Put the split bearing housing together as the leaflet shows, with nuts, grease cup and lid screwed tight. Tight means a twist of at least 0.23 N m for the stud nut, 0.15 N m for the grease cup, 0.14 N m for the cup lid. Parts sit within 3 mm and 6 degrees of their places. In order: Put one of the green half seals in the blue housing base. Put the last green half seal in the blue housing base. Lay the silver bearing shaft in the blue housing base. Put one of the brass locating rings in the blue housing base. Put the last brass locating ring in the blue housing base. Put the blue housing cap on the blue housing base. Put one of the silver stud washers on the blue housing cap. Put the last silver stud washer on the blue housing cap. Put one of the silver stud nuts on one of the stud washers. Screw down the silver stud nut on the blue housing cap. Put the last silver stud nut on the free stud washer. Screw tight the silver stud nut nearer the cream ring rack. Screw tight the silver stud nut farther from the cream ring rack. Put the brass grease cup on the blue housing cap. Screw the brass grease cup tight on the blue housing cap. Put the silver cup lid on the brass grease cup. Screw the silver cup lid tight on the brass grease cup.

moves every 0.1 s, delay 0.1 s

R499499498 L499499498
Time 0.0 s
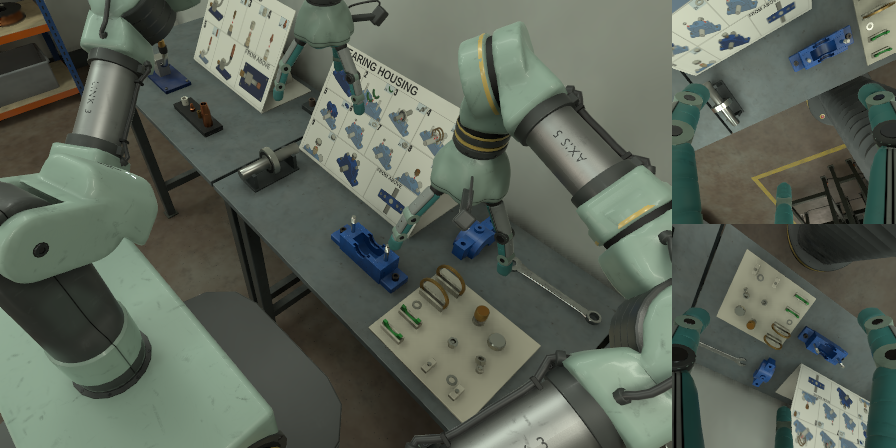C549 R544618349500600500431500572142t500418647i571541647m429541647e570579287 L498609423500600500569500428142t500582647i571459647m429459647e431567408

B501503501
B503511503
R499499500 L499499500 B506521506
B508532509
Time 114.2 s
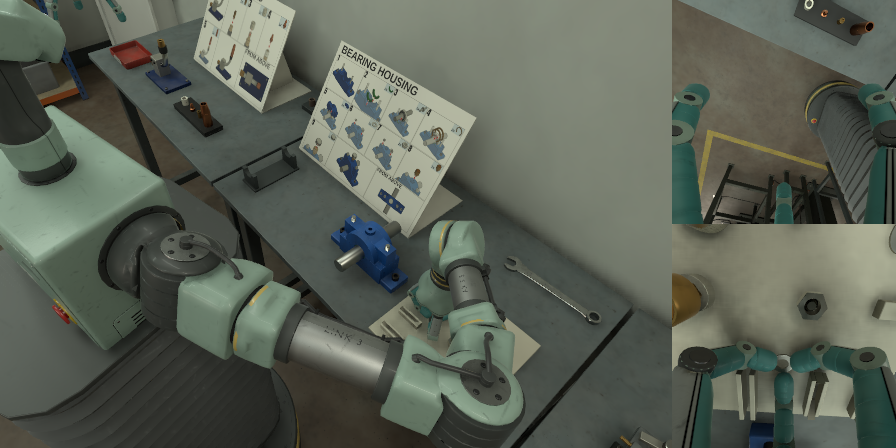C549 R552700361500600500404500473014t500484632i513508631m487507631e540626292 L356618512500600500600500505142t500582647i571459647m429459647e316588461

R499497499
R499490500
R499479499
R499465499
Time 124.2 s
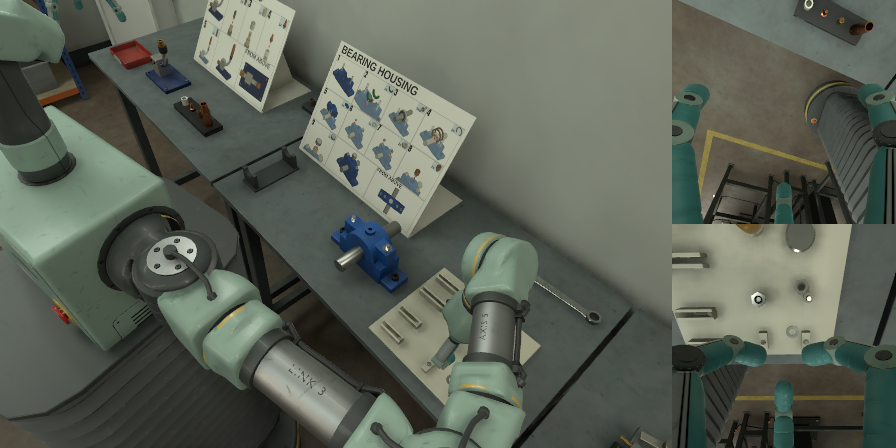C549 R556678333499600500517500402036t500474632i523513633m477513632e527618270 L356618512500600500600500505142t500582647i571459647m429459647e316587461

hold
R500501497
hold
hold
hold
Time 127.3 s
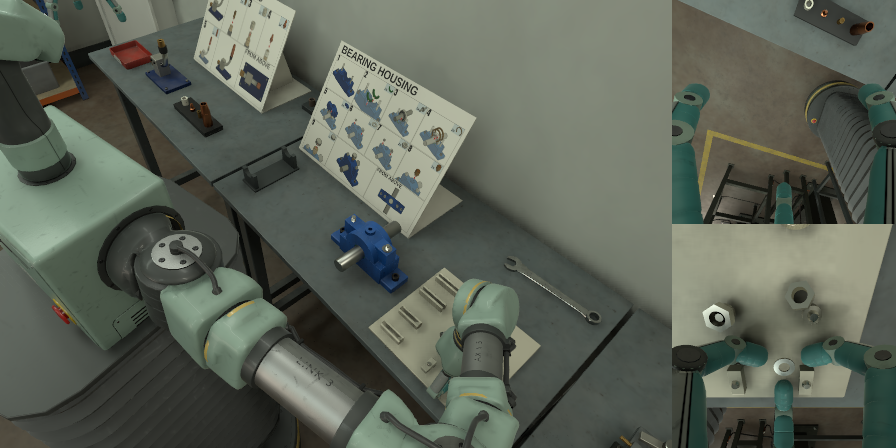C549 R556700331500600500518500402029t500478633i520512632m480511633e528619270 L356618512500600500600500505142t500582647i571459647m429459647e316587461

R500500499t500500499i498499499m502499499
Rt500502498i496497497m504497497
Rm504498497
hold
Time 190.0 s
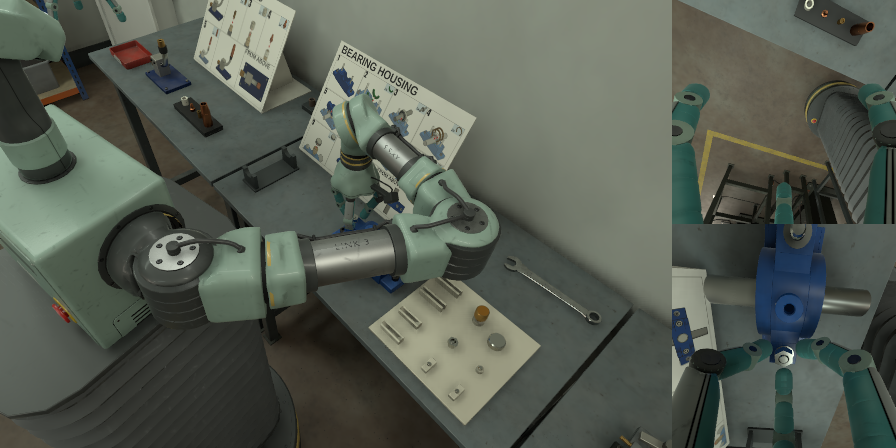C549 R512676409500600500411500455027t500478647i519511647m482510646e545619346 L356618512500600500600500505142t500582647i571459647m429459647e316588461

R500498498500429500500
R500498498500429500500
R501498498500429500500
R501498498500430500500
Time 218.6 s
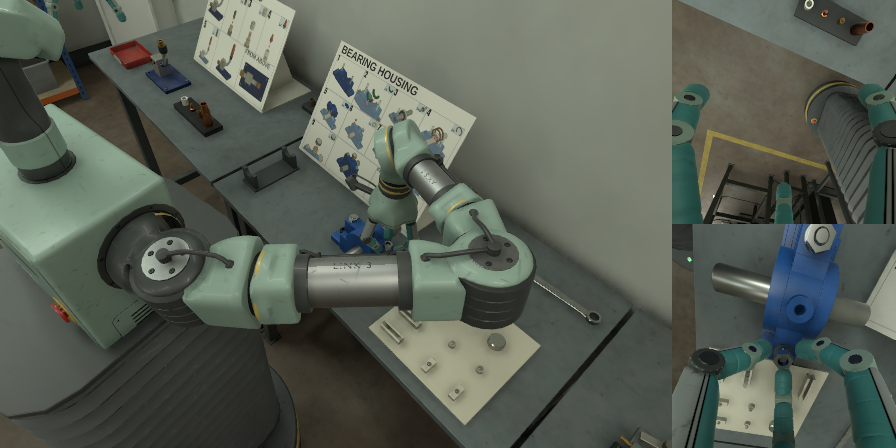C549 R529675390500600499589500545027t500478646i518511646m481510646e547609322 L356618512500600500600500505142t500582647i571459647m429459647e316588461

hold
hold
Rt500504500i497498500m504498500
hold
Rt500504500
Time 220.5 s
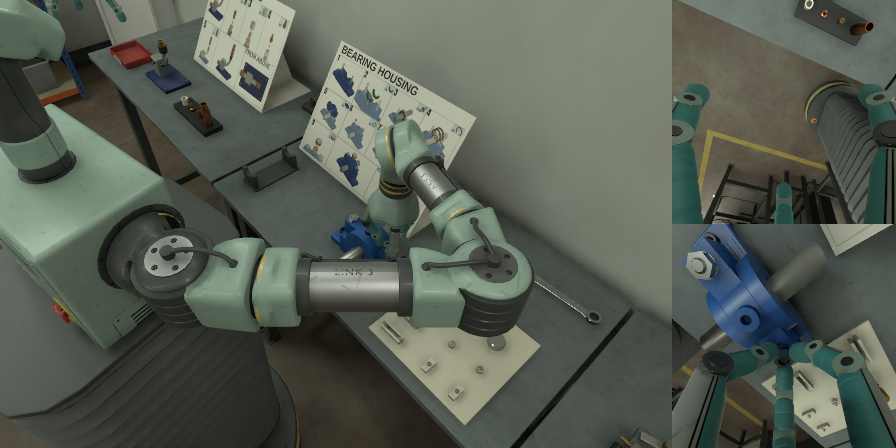C549 R529675390500600499578500438014t500485646i513507645m487508646e547614322 L356618512500600500600500505142t500582647i571459647m429459647e316588461

R499499498500574500500m505495497
R499498499500574500500t500504498
R499499499500574500500i494497497
R499498499500574500500
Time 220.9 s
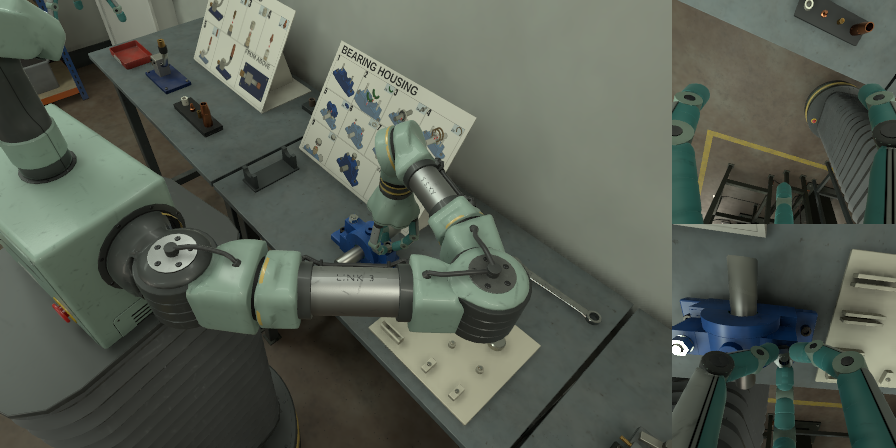C549 R529675390499600500509500400013t500486646i513507646m488508646e547618321 L356618512500600500600500505142t500582647i571459647m429459647e316588461

R499498499500574500500
R499498499500574500500e500509502
R499499499500574500500
R499499499500574499500
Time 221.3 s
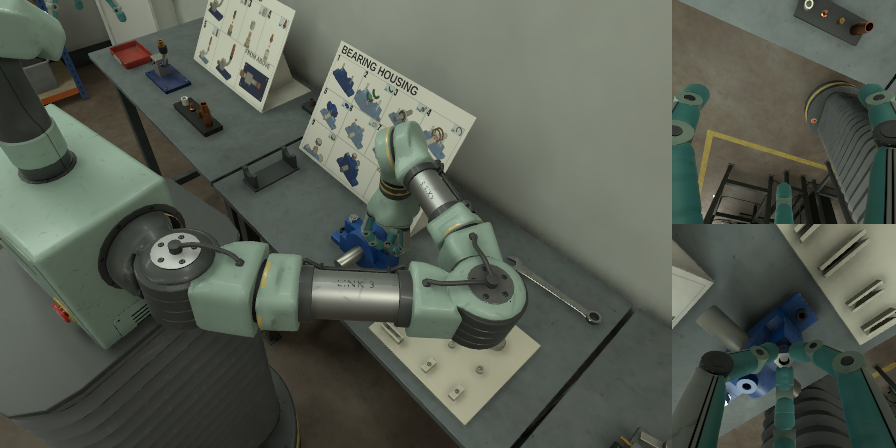C549 R529675389499600500434500425013t500485646i513507645m488508646e547622321 L356618512500600500600500505142t500582647i571459647m429459647e316588461

R499499498500574499500
R499499498500574500500
R500499499500574500500
R500499499500574500500i494499498m504496498
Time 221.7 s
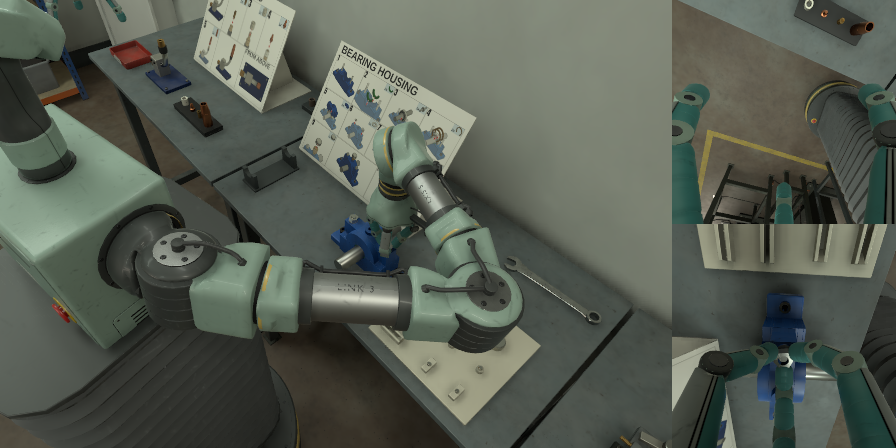C549 R529675389500600500400500496013t500485646i513506645m487507646e547626322 L356618512500600500600500505142t500582647i571459647m429459647e316588461

R500499499500574500500
R500500499500574500500
R500500499500574500500
R500501499500574500500
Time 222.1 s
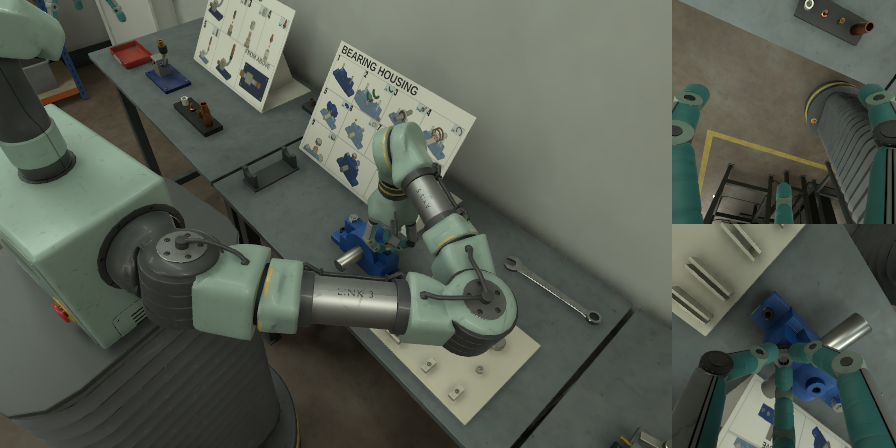C549 R529675389500600500429500570013t500485646i512507645m487507646e547630323 L356618512500600500600500505142t500582647i571459647m429459647e316588461

R499500499500574500500
R499500499500562500500
R499500498500540500500
R500500498500520500500
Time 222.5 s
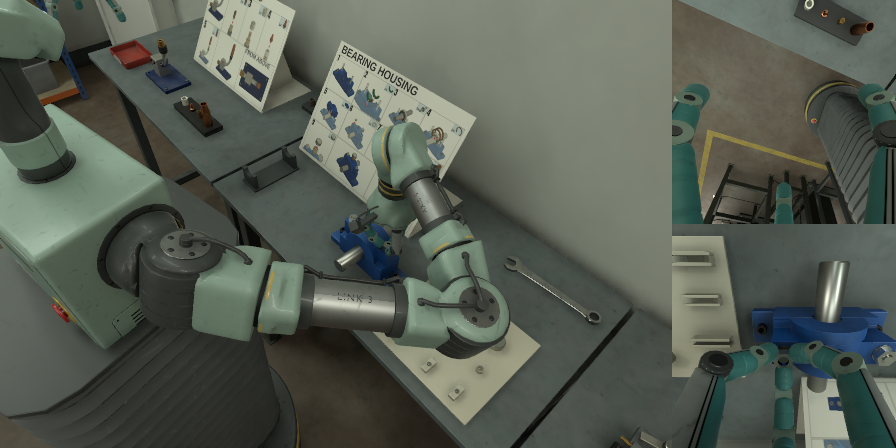C549 R529675390500600500496500600013t500485646i512507645m487507646e546635324 L356618512500600500600500505142t500582647i571459647m429459647e316588461

Rt500504499i496498498
Ri496497497
hold
Rt500503498i497498498m504497498
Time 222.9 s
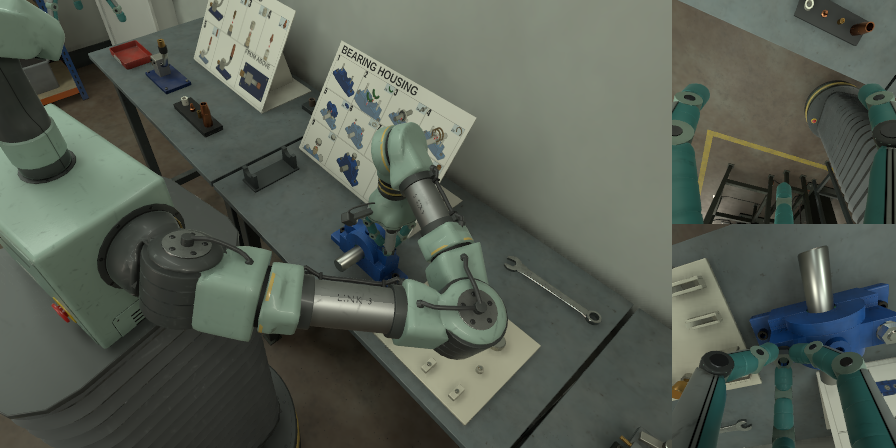C549 R529675389500600500507500600014t500485646i513508645m486508647e546635324 L356618512500600500600500505142t500582647i571459647m429459647e316588461

Rt500501500i499499500m501499500
R500500498500499500500t500499500i500500501m499500500
R499500498500498500500t500498500i502501500m498501500
R499499498500497500500t500496500i503502500m497501500
R500499499500493500500t500495500i504502500m496502500
R501498499501485500500i503502500
R501499499501467500500
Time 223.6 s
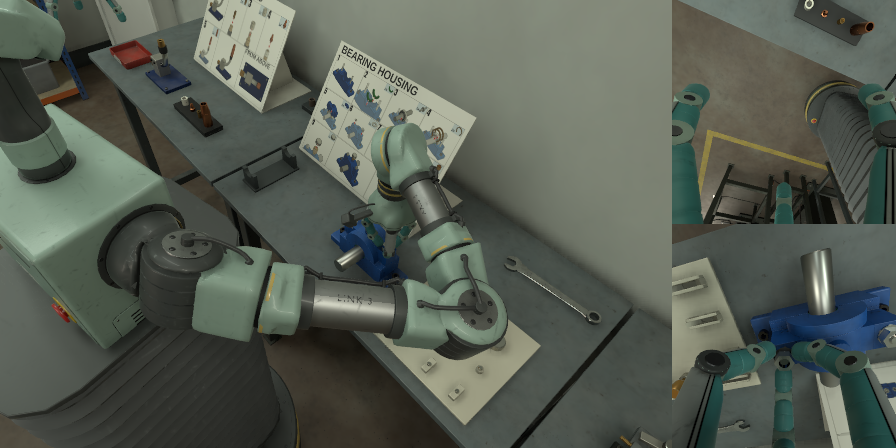C549 R529676389500600499503501600022t500481646i516509646m483509647e546635324 L356618512500600500600500505142t500582647i571459647m429459647e316588461

R500499499501449500500t500499500i502501500m499501500
R500499499500435500500t500499500i502501501
R500498499500429500500
R500498499500427500500
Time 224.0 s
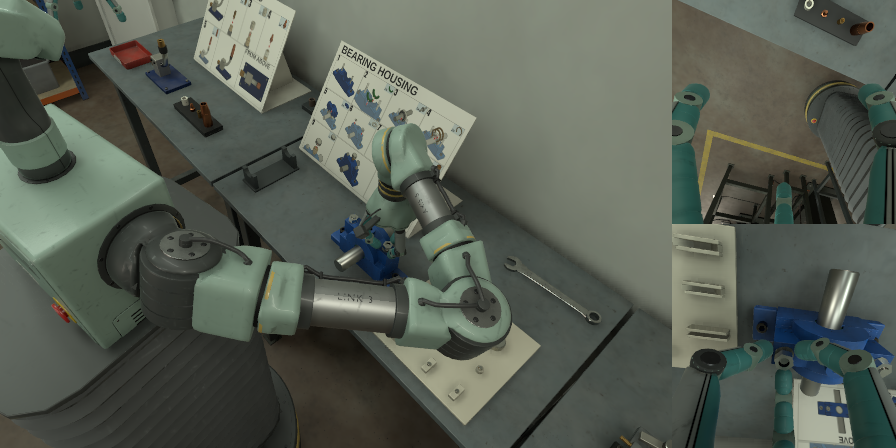C549 R529676389500600500451500587026t500479646i518511646m481510647e546631323 L356618512500600500600500505142t500582647i571459647m429459647e316588461

R500498499500426500500
R500499499500426500500
R500499499500426500500
R500499499500426500500
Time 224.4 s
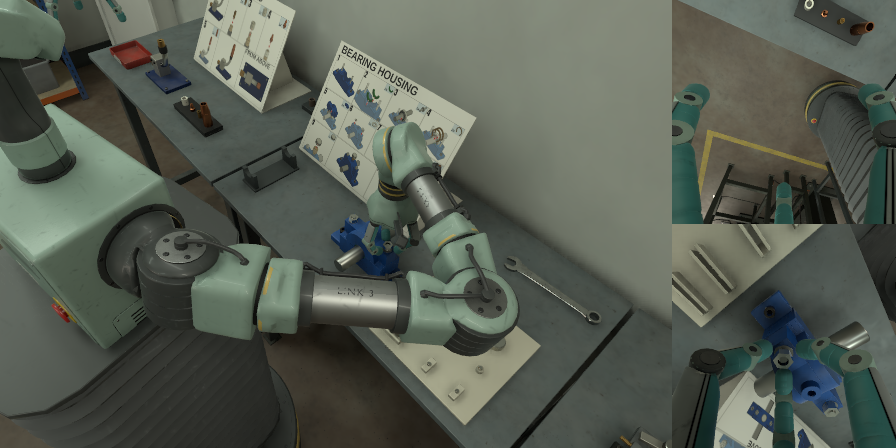C549 R529675389500600500403500524027t500479646i518511647m481511647e547626322 L356618512500600500600500505142t500582647i571459647m429459647e316588461

R500499499500426500500
R500499498500426500500
R500499498500426500500
R500498499500426500500
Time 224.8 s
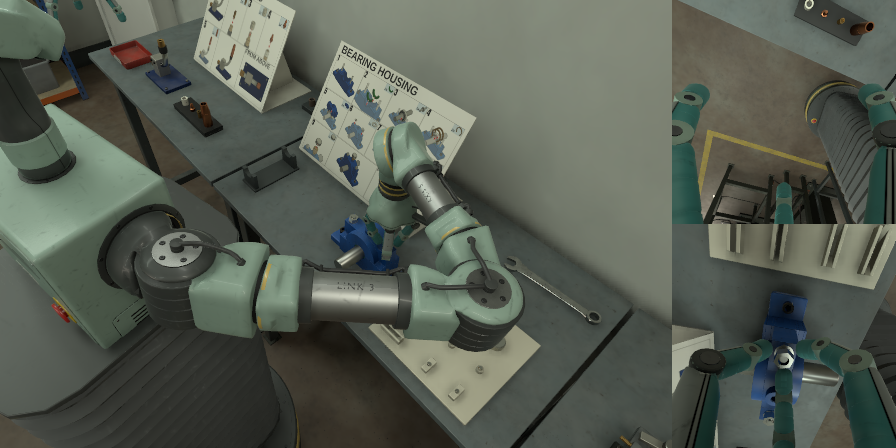C549 R529675389500600500416500446027t500479646i518511647m481511647e547622321 L356618512500600500600500505142t500582647i571459647m429459647e316588461

R500498499500426500500
R500498499500426500500
R500499499500426501500
R500499498500426501500
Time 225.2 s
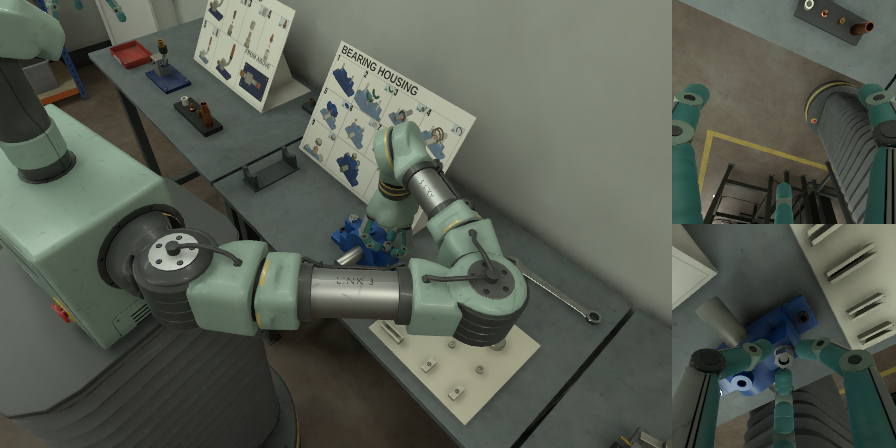C549 R529675389500600500481500402027t500479646i518511647m481511647e547618321 L356618512500600500600500505142t500582647i571459647m429459647e316588461

R500499498500426500500
R500499498501426500500
R499499498501426500500
R500499499500426500500
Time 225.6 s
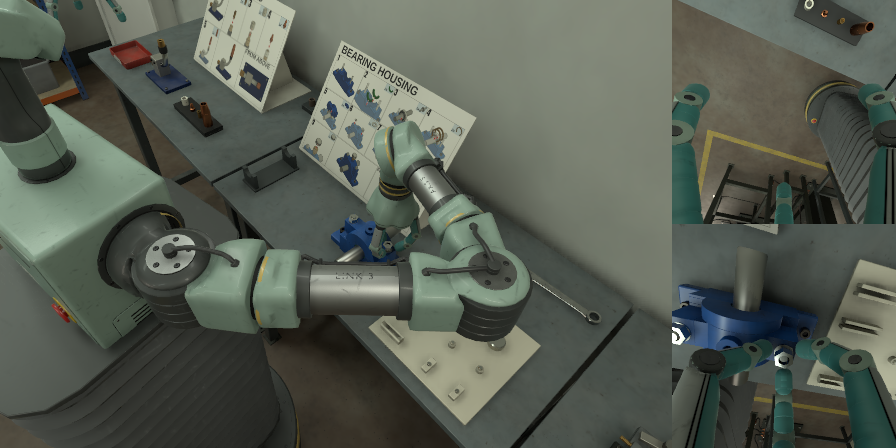C549 R529675389500600500559500419027t500479646i518511647m481511647e547614321 L356618512500600500600500505142t500582647i571459647m429459647e316588461

R499499499500426500500
R500498499500426500500
R500498499500426500500
R500498499500426500500
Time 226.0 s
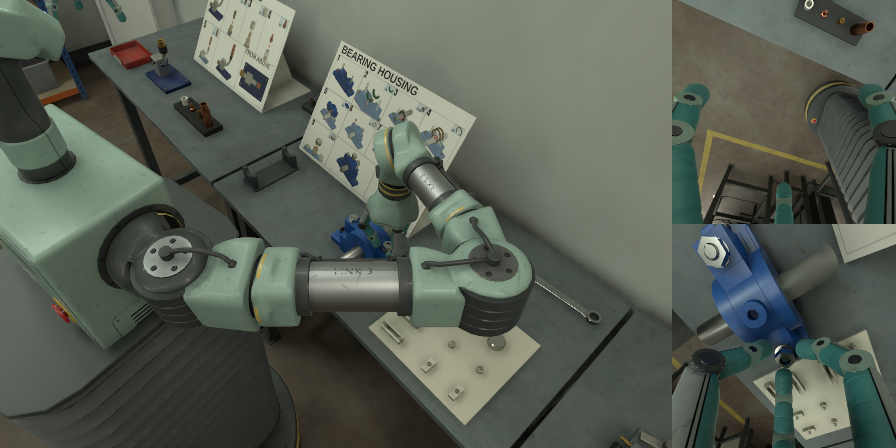C549 R529675389500600500597500477027t500479646i518511647m481511647e547612321 L356618512500600500600500505142t500582647i571459647m429459647e316588461

R500499499500430500500
R500499499500448500500
hold
hold
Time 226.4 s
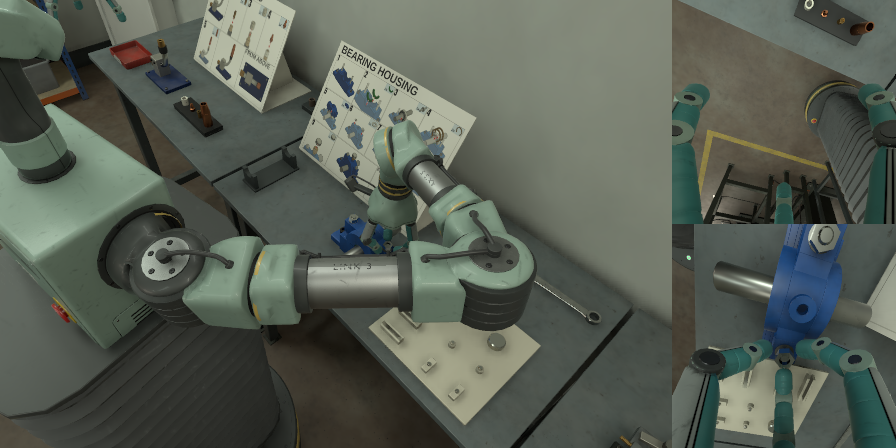C549 R529675389500600500584500554027t500479646i518511647m481511647e547609322 L356618512500600500600500505142t500582647i571459647m429459647e316588461

hold
hold
hold
R500499499500500500500t500504500i496497500m504498500
hold
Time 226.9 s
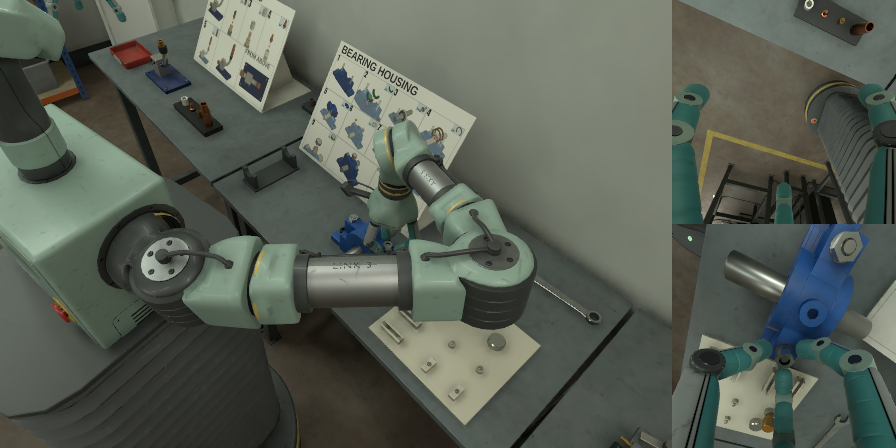C549 R529675389500600500581500559027t500479646i518511647m481511647e547608322 L356618512500600500600500505142t500582647i571459647m429459647e316588461

Rt500504500i496497500m504498500
Ri497499499m503499499
Rt500505498i493496497m507496497
Rt500501499i498499499m502499499
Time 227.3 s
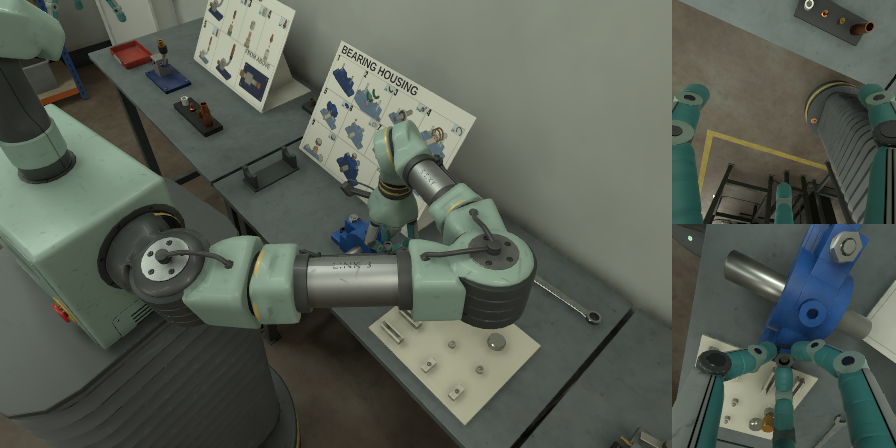C549 R529675389500600500581500559015t500485646i513508646m487508646e547608322 L356618512500600500600500505142t500582647i571459647m429459647e316588461

R500499498500511500500t500503499i495497498m505497498
R500499498500532500500t500503498i494497497m506497497
R500499498500552500500
R500499499500564500500t500503499
R500499499500568500500
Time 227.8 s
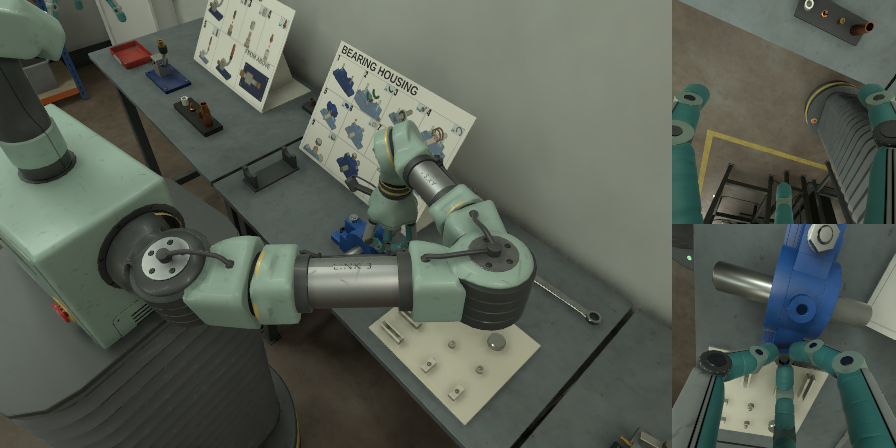C549 R529675389500600499593500536014t500485645i513507646m488508646e547610322 L356618512500600500600500505142t500582647i571459647m429459647e316588461

R500499500500570500500i493498497m504496498
R500499500501570500500
R500499499501570500500
R500499499500570500500
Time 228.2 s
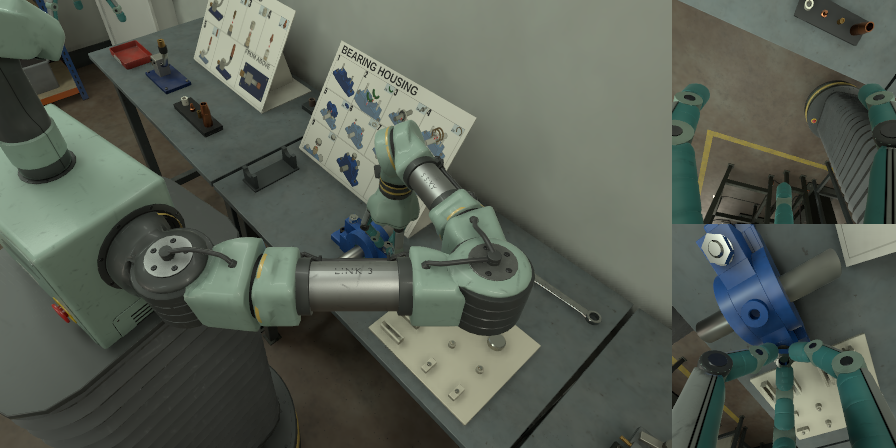C549 R529675390500600500589500454013t500485646i513507646m487508646e547614321 L356618512500600500600500505142t500582647i571459647m429459647e316588461

R500499499500570500500i494499498m505495497e500507502
R500499499500571500500
R499499499500571500500
R499499499500571500500
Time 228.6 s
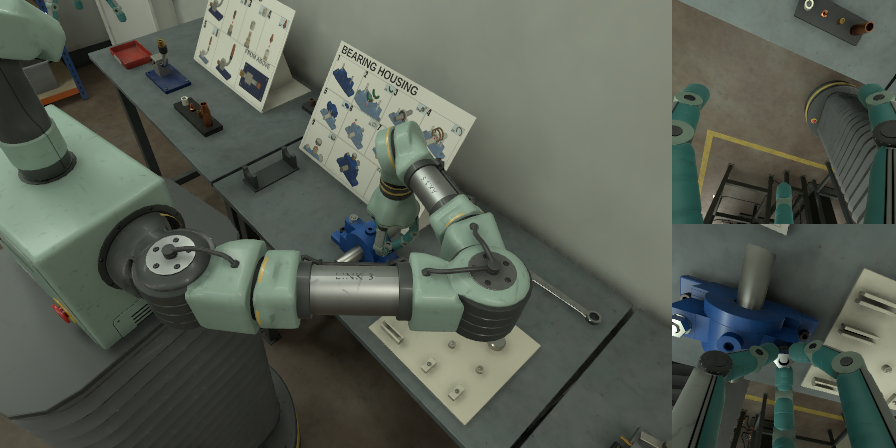C549 R529675390499600500531500405013t500485646i513507646m487508646e547616321 L356619512500600500600500505142t500582647i571459647m429459647e316588461

R499499499500570500500i494498497
R499499499500570500500
R499499499500570500500
R499499499500570500500
